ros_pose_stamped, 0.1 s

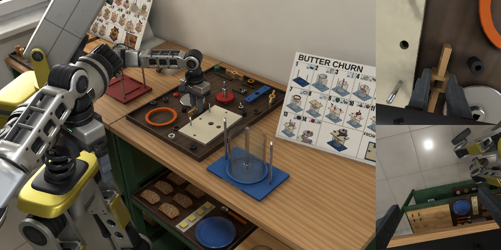R 250 -198 350, 0 0 -100, -91 41 0, 110. L 218 525 26, 0 0 -100, -92 39 0, 21. Base. Camera 756 -806 970, -33 75 -58, 93 35 -7
right_pose: {position: {x: 0.2496, y: -0.1984, z: 0.3495}, orientation: {x: 0.544, y: -0.839, z: 0.001, w: 0.001}}
right_gripper: {position: 0.1100}
left_pose: {position: {x: 0.2179, y: 0.5250, z: 0.0258}, orientation: {x: -0.551, y: 0.834, z: 0.000, w: 0.001}}
left_gripper: {position: 0.0212}
base: {forward: 0.0000, left: 0.0000, turn_left: 0.000}

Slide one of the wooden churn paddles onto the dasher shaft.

left_pose: {position: {x: 0.2178, y: 0.5236, z: 0.0378}, orientation: {x: -0.551, y: 0.834, z: 0.000, w: 0.001}}
left_gripper: {position: 0.0005}
